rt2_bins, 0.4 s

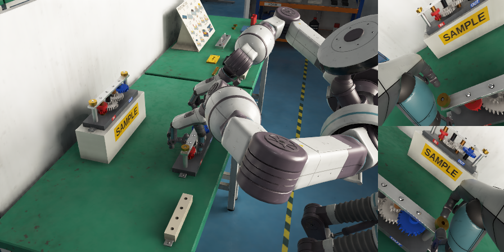R 667 -35 104, 4 2 -100, 97 24 5, 12, tips 25 35 134, 27 78 136, 9 56 79. L 646 229 115, 3 1 -100, -97 -23 -3, 51, tips 22 -9 154, 22 -107 154, 9 -54 93. Base. Camera 266 1194 877, 30 -78 -55, -93 -36 0

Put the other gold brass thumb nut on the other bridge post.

0 128 128 123 128 128 128 255 128 128 128 128 128 128 128 128 128 128 128 128 128 128 128 144 128 128 128 128 128 128 128 128 128 128 128 128
